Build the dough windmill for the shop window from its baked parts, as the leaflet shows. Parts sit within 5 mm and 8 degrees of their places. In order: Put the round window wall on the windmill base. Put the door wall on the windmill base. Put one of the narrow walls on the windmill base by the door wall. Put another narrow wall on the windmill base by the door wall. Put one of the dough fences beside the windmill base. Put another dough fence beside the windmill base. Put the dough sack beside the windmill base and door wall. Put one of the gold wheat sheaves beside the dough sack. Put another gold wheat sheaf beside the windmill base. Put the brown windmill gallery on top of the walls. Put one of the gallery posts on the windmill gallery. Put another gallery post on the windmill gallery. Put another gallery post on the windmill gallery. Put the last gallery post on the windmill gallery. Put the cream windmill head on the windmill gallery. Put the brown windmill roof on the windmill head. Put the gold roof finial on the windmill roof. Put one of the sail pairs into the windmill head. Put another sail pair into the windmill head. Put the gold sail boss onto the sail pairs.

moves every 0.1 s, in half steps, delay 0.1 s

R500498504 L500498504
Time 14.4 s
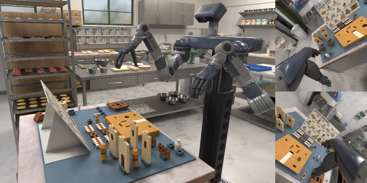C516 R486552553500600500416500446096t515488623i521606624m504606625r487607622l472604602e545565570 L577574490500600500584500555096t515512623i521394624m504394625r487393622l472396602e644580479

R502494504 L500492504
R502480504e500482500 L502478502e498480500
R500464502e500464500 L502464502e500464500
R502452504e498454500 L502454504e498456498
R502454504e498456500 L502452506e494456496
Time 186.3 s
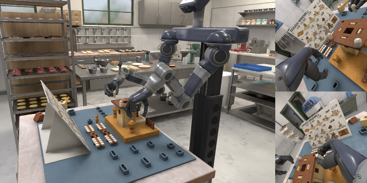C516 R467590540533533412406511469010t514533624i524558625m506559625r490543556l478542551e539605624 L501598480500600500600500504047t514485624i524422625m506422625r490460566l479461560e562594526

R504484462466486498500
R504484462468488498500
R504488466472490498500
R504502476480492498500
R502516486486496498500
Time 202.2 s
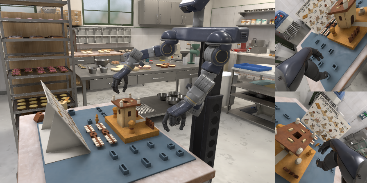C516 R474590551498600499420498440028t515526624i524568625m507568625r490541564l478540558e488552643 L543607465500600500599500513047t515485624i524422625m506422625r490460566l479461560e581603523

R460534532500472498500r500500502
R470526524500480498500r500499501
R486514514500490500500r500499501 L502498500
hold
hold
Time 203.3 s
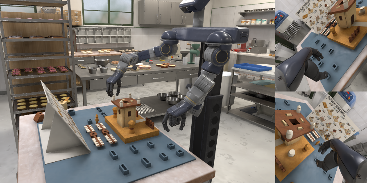C516 R466598558499600499432499426028t515526624i524568625m507568625r490540566l479539559e495554656 L542608465500600500599500513047t515485624i524422625m506422625r490460566l479461560e580603523

hold
hold
B501496500
B502485500
B503470500
B504458499
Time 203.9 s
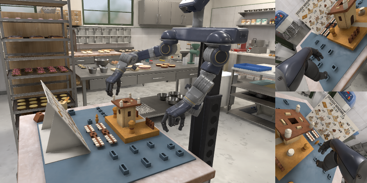C516 R464597560499600500432499426028t515526624i524568625m507568625r490540566l479539559e494554658 L541608467499600501599501513047t515485624i524422625m506422625r490460566l479461560e579603525

B505453499
B505455499
B504463500
R510496490502498500500 B502478500
hold
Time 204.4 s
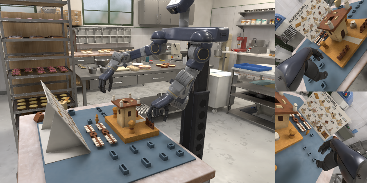C516 R450598582500600499432499427028t515526624i524568625m507568625r490540566l479539559e481554677 L526607489500600499599500513047t515485624i524422625m506422625r490460566l479461560e566603545

hold
hold
hold
hold
hold
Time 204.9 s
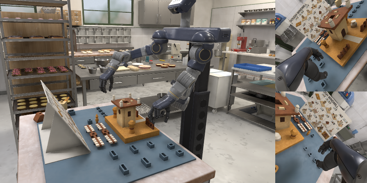C516 R451597580499600500433500426028t515526624i524568625m507568625r490540566l479539559e480554678 L528608487499600500599500513047t515485624i524422625m506422625r490460566l479461560e565603546

hold
L504500498500500500500
hold
hold
R478502498498508500500t500493500i500507500m500507500
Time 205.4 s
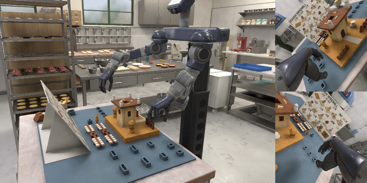C516 R451598581500600500433500426028t515526624i524568625m507568625r490540566l479539559e480554679 L527608488500600500599500513047t515485624i524422625m506422625r490460566l479461560e565603546

R452506496494518498500t500484500i500516500m500515500
R430510494492524496500t500480500i500520500m500520500
R416510492492528496500e486508472
R410510490492532498500e482504466
R408510488490534498500e480504460
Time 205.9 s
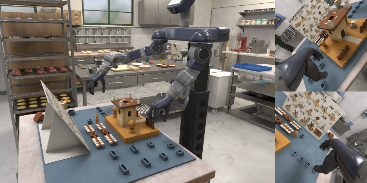C516 R434600579502600494419498441068t515506624i524589625m507589625r490540566l479539559e478556674 L527608488500600500599500513047t515485624i524422625m506422625r490460566l479461560e565603546

R408512490490534498500
R406512490490534498500
R406512490490534498500
R408510490490534498500e478496442
R408510490490534498500e478490436
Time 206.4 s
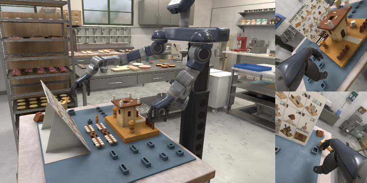C516 R408604576503599484405498470070t515504624i524589625m507590625r490540566l479539559e473558662 L527608488500600500599500513047t515485624i524422625m506422625r490460566l479461560e565603546

R408510488490532498500e480490428
R412510490492532498500e482488420
R418508490492530500500e484484416
R432506492494524500500
R450504494494518500500
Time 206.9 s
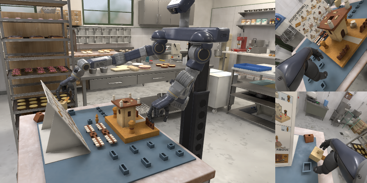C516 R383607573500597476400500498070t515504624i524589625m507590625r490540566l479539559e468554642 L527608488500600500599500513047t515485624i524422625m506422625r490460566l479461560e565603546

R476500498496510502500
R496496500500504502500
R502496502
hold
hold
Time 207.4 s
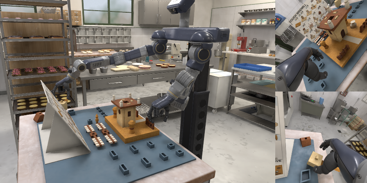C516 R378608572499597474400500505070t515504624i524589625m507590625r490540566l479539559e467552633 L527608488500600500599500513047t515485624i524422625m506422625r490460566l479461560e565603546

hold
hold
R506516504
R506536508
R504546502
R502544492
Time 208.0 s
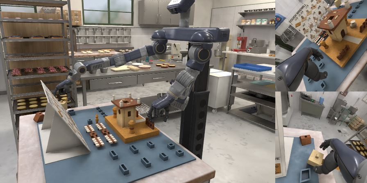C516 R378613573499597475400500505070t515504624i524589625m507590625r490540566l479539559e468554633 L527608488500600500599500513047t515485624i524422625m506422625r490460566l479461560e565603546

R502534492
R504524494500500502500
R506512498
hold
hold
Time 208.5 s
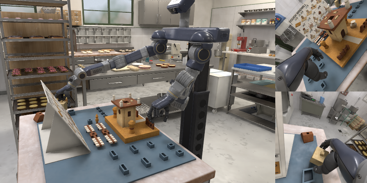C516 R378621571499597474400500504070t515504624i524589625m507590625r490540566l479539559e470557628 L527608488500600500599500513047t515485624i524422625m506422625r490460566l479461560e565603546

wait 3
R504496500
R504496500
hold
hold
Rt500506500i500495500m500496500
Rt500514500i500487500m500488500
Ri500487500m500488500
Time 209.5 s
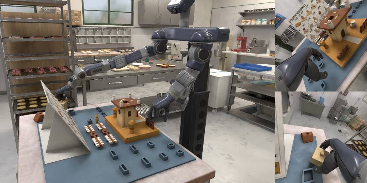C516 R378620571498597475400500505068t515505624i524588625m507589625r490540566l479539559e470557628 L527608488500600500599500513047t515485624i524422625m506422625r490460566l479461560e565603546

Rt500510500i500489500m500488500
Rt501508499i499497500m499497499r500500499
Rt502524495i499490498m499492497r500500497l500501498
Rt504540487i498483496m499485495l501500497
Rt504540486i498479495m500482494r500500497l501500497
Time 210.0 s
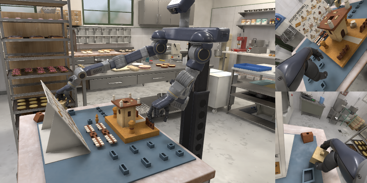C516 R378620571498597474400500505044t515518624i524577625m506577625r490540565l479539559e470557628 L527608488500600500599500513047t515485624i524422625m506422625r490460566l479461560e565603546

Rt504541485i498476494m500479493r500500497l501500498
Rt503537487i498477495m500481494r500500497l500500498
R504492500t502533489i498481496m499483495r500500497l500500498
R506472500t502528492i498485497m499487497r500500497l500500498
R510446498t502522495i499488498m499490498l500501498
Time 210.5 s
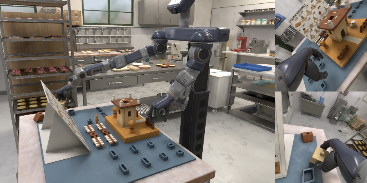C516 R378620571499597475400500505042t515519624i524576625m507576625r490540560l479539554e470557628 L527608488500600500599500513047t515485624i524422625m506422625r490460566l479461560e565603546

R526426490500504500500t502518496i499490498m500492498r500501498l500501498e488472532
R542414484500510500500t501515498i500491499m500493499
R550410480500514500500t501513498i499492499m500494499r500501498l500501499
R556414476500514498500t502514498m500493499r499501499l500501499
R566424470500516498500t502516497i499491499m500493498r499501499
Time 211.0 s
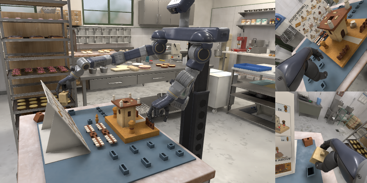C516 R385601568496597475401499511043t514518625i524576625m507576625r491541557l479541552e467551638 L527608488500600500599500513047t515485624i524422625m506422625r490460566l479461560e565603546

R574432464500520498500t502518496i499490498m500492497r499501499e494470492
R584448460500522500500t502519496m499491498r500502499e494474480
R590460458500522500500t502520496i499489498m499491498e496482468
R594468456500524498500t502523495i499488498m499490498e500488460
R594470456500526498500t502524494m500490497e502488450
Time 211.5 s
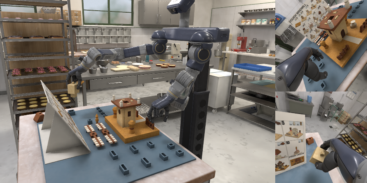C516 R405586558491597475404499529043t514518624i524576625m506576625r490543556l478541551e466545636 L527608488500600500599500513047t515485624i524422625m506422625r490460566l479461560e565603546

R594472454500524498500e504486440
R594470456500524498500t502523495e508488434
R594470456500526500500e512486428
R594472456502526500500
R596474456502524498500t502521495i499489498m500491497
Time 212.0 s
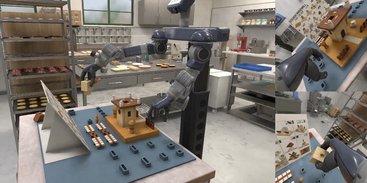C516 R429578547486596478414499551042t514518624i524576625m506576625r490543556l478541551e467541621 L527608488500600500599500513047t515485624i524422625m506422625r490460566l479461560e565603546

R596472456500524498500t502520496
R594472456500524498500e530460424
R594472456500524498500m499491498e534416426 Le494500498
R592470458500526500500e544398430
R592472460500526500500e560402426
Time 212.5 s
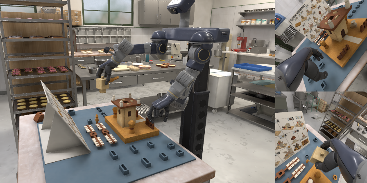C516 R455571534482597482428499570043t514518624i524576625m507576625r490543556l478541551e474531601 L527608488500600500599500513047t515485624i524422625m506422625r490460566l479461560e565603546

R592482460500526498500e572424426
R592494460500524498500e578450430
R584514462500522498500e576478436
R574530468500520500500e568504446
R550538480500514500500e548516462
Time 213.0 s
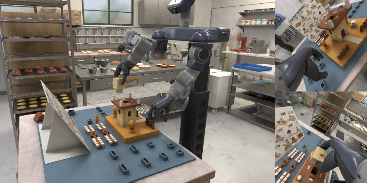C516 R479569523478597487447499585043t514518624i524576625m506576625r490543556l478541551e493514581 L527608488500600500599500513047t515485624i524422625m506422625r490460566l479461560e565603546

R526536492
R510522500
hold
hold
hold
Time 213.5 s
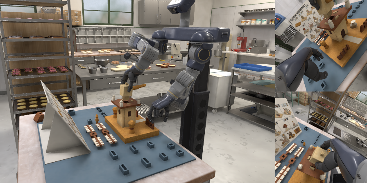C516 R486577519477597489452499588043t514518624i524576625m506576625r490543556l478541551e500517576 L527608488500600500599500513047t515485624i524422625m506422625r490460566l479461560e565603546

hold
R502498504500502500500
R500500504500502498500
R500502506502500496500
R498504506502500496500
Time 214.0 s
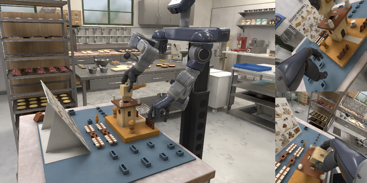C516 R486577519477597489453499588043t514518624i524576625m506576625r490543556l478541551e500518576 L527608488500600500599500513047t515485624i524422625m506422625r490460566l479461560e565603546

R498506506502500496500
R498506506504500496500
R498506506504498494500
R500506504
R500508504
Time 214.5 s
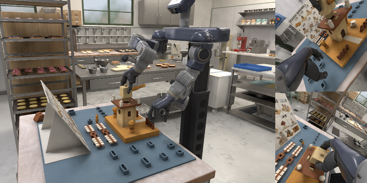C516 R485579520482598492452498588043t514518624i524576625m506576625r490543556l478541551e500519575 L527608488500600500599500513047t515485624i524422625m506422625r490460566l479461560e565603546

R502512504
R502514504
R502510504
hold
hold
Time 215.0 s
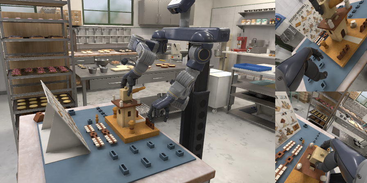C516 R485582520482598492452498588043t514518624i524576625m506576625r490543556l478541551e500521575 L527608488500600500599500513047t515485624i524422625m506422625r490460566l479461560e565603546

hold
hold
R500498504
R500500506
hold
R500498506
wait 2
R500508504
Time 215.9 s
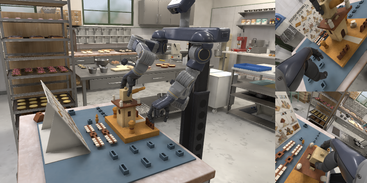C516 R485583520482598492452499588043t515518624i524576625m506576625r490543556l478541551e499521576 L527608488500600500599500513047t515485624i524422625m506422625r490460566l479461560e565603546

R500520504
R502520504
R502512504
R500506504
hold
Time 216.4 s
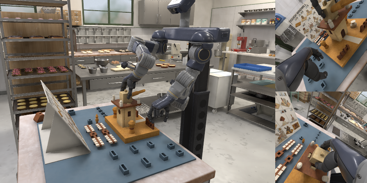C516 R485587520482598492452499588043t515518624i524575625m506576625r490543556l478541551e499524575 L527608488500600500599500513047t515485624i524422625m506422625r490460566l479461560e565603546

hold
hold
hold
L498496500
L492494498500498502500e496500492
L488490494500498504500e500500488
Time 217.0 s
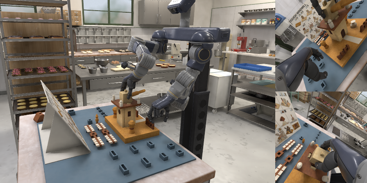C516 R485587520482598492452499588043t515518624i524575625m506576625r490543556l478541551e499524575 L527608488500600500599500513047t515485624i524422625m506422625r490460566l479461560e565603546

L486488490498498506500e498498486
L482484486498496506500e496498482
L478480482498494506500e496498476
L474476478498494508500e496498470
L474476474498494508500e498498466
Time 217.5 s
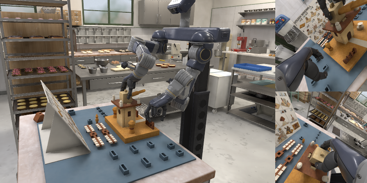C516 R485587520482598492452499588043t515518624i524575625m506576625r490543556l478541551e499524575 L522604483495600499599505516047t515485624i524422625m506422625r490460566l479461560e564603542

L476474472498494508500e502496464
L478474470498492506500e506496460
L480474468498492506500e510496458
L482476466496492506500e514496456
L486480466496492504500e518496456
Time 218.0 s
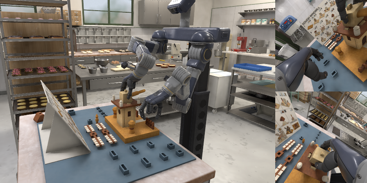C516 R485587520482598492452499588043t515518624i524575625m506576625r490543556l478541551e499524575 L515598475489599497597511523047t515485624i524422625m506422625r490460566l479461560e565602531

L492484466498490502500e522494454
L496488466500490500500e528494456
L500496468500490498500e532492458
L504502470500490496500e536494462
L510506472500490496500e536494464
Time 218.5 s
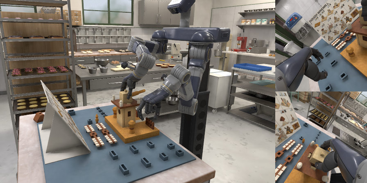C516 R485587520482598492452499588043t515518624i524575625m506576625r490543556l478541551e499524575 L513594464489599495594512531047t515485624i524422625m506422625r490460566l479461560e572600519

L514510474502490494500e538492468
L518516476504490494500e538492472
L518518480504490494500e538492476
L520520484504490494500e534494480
Rt501521495m501492498 L520518486502492494500e530494486
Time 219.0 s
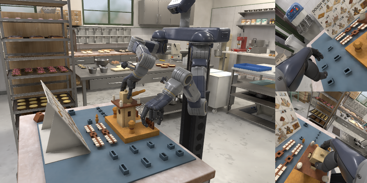C516 R485587520482598492452499588043t515518624i524575625m506576625r490543556l478541551e499524575 L517598457495600497591506540047t515485624i524422625m506422625r490460566l479461560e582598511

L518516490502494494500e526494488
L514514492502494496500e522494490
Rt501523495i498488498 L512510496502496498500e516496494
Rt501524495m499491498 L508504500502498498500e508498496
Le502498496
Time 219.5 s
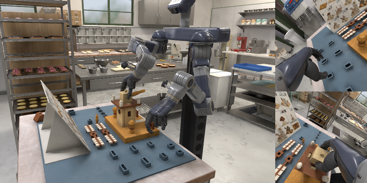C516 R485587520482598492452499588043t515518624i524575625m507576625r490543556l478541551e499524575 L522603453499600500589501546047t515485624i524422625m506422625r490460566l479461560e589597508

Ri499488498 L500500502
hold
hold
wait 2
L500496504
L500496506
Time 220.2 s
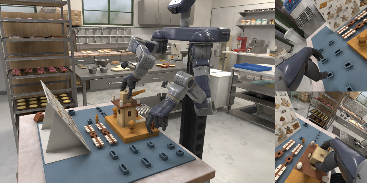C516 R485587520482598492452498588042t515518624i523575625m506575625r490543556l478541551e499524575 L522603453500600500589500546047t515485624i524422625m506422625r490460566l479461560e589597508

L500496506
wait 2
Rt501521495i499489498m500492498
Rt500510498i500495499m500496499
Rt500499500i500501500m500501500
Rt500499500i500502500m500502500
Rt500498500i500503500m500503500
R502502504t500497500i500504500m500504500
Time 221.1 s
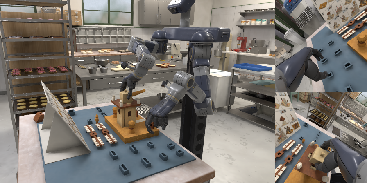C516 R485587520482598492452498588046t514515624i523577625m506577625r490543556l478541551e499524575 L522603454500600500589500546047t515485624i524422625m506422625r490460566l479461560e589597508

Rt500493500i500507500m500507500r500499502l500499502
Rr500498506l500498505
Rt501496500r500499504l500499504
Rt501499500r500497504
Rr500498504l501500502
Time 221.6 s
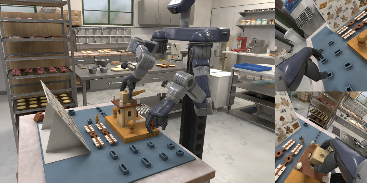C516 R485587521482598492452499588060t515509624i523584625m506584625r490541561l478540555e499524575 L522603454500600500589500546047t515485624i524422625m506422625r490460566l479461560e589597508

L496486510500502500500
Rl500500502 L488466520500508500500
R504482506r500501501l500500502 L480446530498512500500
R508458508r500501501 L474432538498516500500
R506440514500496500500r500501501e496458510 L470422542500518500500
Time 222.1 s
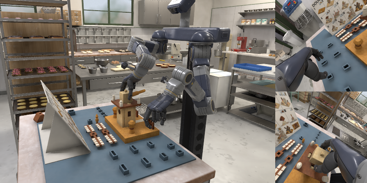C516 R485586521482598492452499588061t515508624i523584625m506584625r490539565l478540558e499523575 L519597457500600500591500541047t515485624i524422625m506422625r490460566l479461560e588595504

R502432522502488500500r500500501l500500501e490442520 L468420544500518500500
R492438530504478500500e482436532 L468420546500518500500
R482452538504470498500l501499501e472436546 L470418546502520500500
R478474542504466498500e466450550 L470422542502518500500e466448454
R476494542504466500500e464468550 L470426540500516500500e478442454
